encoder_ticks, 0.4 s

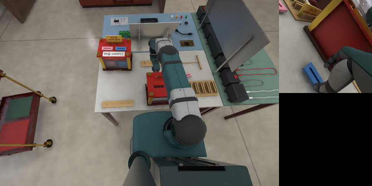R joints -6 86 44 89 166, 574 48 855, -7 14 -99, -96 -29 3, 31, tips 15 15 124, 15 79 125, 7 44 74. Torso joints 788. Base. Head 0 66. Camera 0 173 1716, 41 0 -91, 0 -100 0
1979,3023,2553,3065,3938,31,15,15,124,15,79,125,7,44,74,788,0,0,2048,2047,2798

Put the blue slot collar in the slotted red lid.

1979,3033,2541,3071,3940,32,15,14,124,15,79,125,7,44,74,788,0,0,2048,2047,2798
